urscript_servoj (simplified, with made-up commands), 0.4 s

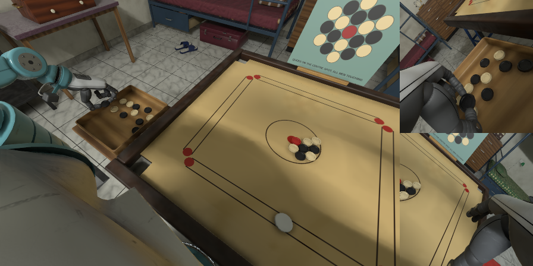R joints 86 50 -46 132 -122 105 -117, 526 -211 871, 0 0 -100, 100 0 0, 96, tips 15 -12 123, 21 106 124, 4 106 125. L joints 113 132 -105 111 103 -46 -33, 312 584 728, 0 0 -100, -100 6 0, 15, tips 17 -26 107, 17 -66 108, 6 -45 64. Torso joints 104. Camera 222 49 1142, 44 40 -81, 67 -74 0
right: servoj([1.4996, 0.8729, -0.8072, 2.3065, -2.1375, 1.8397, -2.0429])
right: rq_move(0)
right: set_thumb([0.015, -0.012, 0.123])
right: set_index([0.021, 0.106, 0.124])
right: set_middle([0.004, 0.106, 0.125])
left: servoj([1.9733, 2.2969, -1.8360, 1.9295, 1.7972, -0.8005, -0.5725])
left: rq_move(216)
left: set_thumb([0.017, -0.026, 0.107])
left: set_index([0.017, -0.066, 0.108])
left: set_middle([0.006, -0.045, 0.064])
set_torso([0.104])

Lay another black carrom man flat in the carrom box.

right: servoj([1.4842, 0.8753, -0.8166, 2.3008, -2.1511, 1.8256, -2.0471])
left: servoj([2.0821, 2.2639, -2.0612, 1.8290, 1.7632, -0.6983, -0.6658])
left: rq_move(255)
left: set_thumb([0.017, -0.028, 0.105])
left: set_index([0.018, -0.062, 0.106])
set_torso([0.108])
